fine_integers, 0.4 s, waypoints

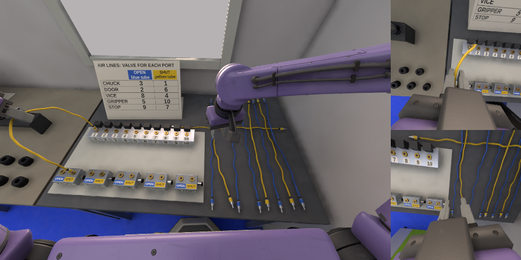R 403 -90 1091, 9 2 -100, 21 -98 0, 25. L 466 560 1122, 33 -6 -94, -16 -99 0, 12. Base. Camera 124 -2 1488, 60 -2 -80, -3 -100 0
40259,-9003,109116,-31099,-3301,-1373,2500,46600,55995,112192,30557,-2531,5343,1161,0,0,0

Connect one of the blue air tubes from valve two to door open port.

40269,-9010,109113,-31106,-3300,-1364,2500,46905,60223,108415,30458,-3147,5370,1160,0,-2,0
